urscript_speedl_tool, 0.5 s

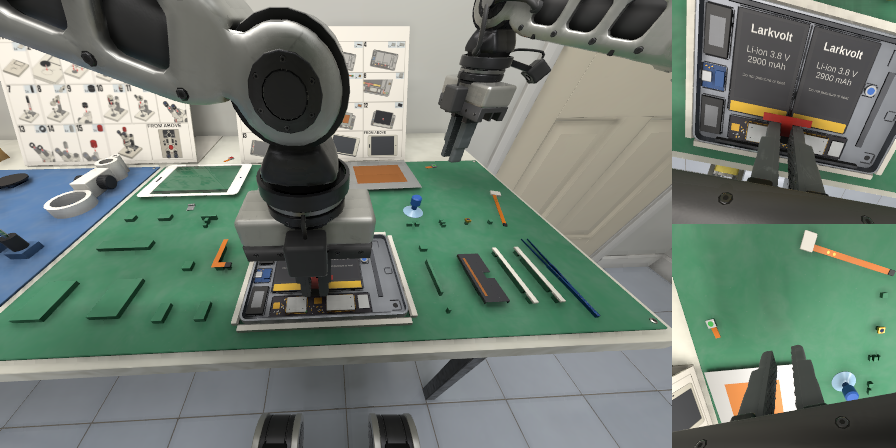R 225 183 417, -1 100 0, 20 0 -98, 16. L -25 232 154, -1 100 1, 100 1 4, 9. Base. Head 0 41. Camera 261, 0 66 75, 100 0 0

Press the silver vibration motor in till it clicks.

speedl(in_tool([0.033, -0.025, 0.000, -0.01, 0.00, -0.02]), a=5) # right
rq_move(218) # right
speedl(in_tool([-0.002, 0.003, 0.002, 0.00, 0.00, 0.00]), a=5) # left
rq_move(240) # left
set_base([0.000, 0.000, 0.000])
set_head([0.00, 0.00])
